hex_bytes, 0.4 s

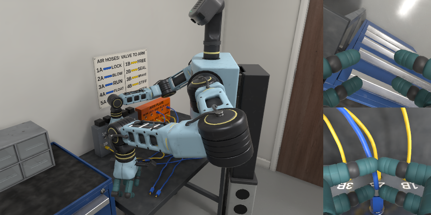R -251 630 1123, 0 100 0, -63 0 -77, 0, tips 19 -6 109, 19 7 109, -19 9 108, -19 -11 108. L -114 519 575, 0 100 1, -16 1 -99, 33, tips 19 25 110, 19 -25 110, -19 -25 110, -19 25 109. Base. Camera 1549, -1 37 93, 100 2 0

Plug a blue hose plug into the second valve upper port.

7F5801807800800800B4E8006FF8108008FF8238008FB81F80071A81B7F17FC803800800800B31800800800800800800800800800800800800800800800
